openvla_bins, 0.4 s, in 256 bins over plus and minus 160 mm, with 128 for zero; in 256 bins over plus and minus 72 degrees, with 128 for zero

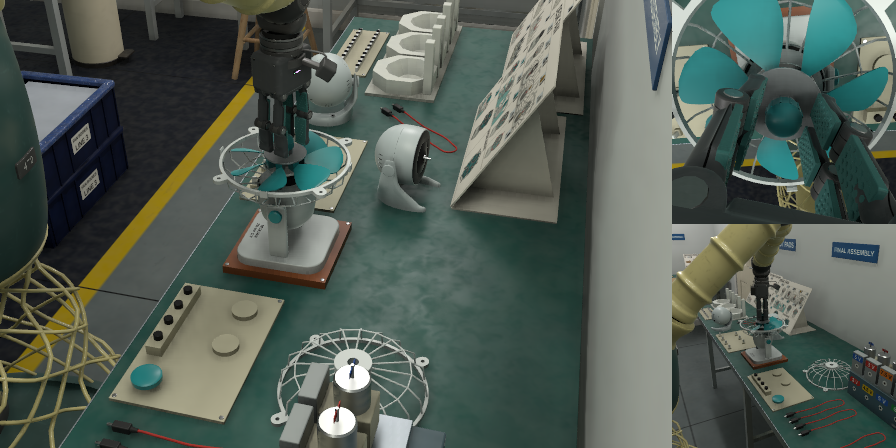R -81 -137 1294, -1 82 57, -59 46 -67, 39. Base. Camera 844, -1 -82 -57

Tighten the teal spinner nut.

128 128 128 128 89 101 89 128 128 128
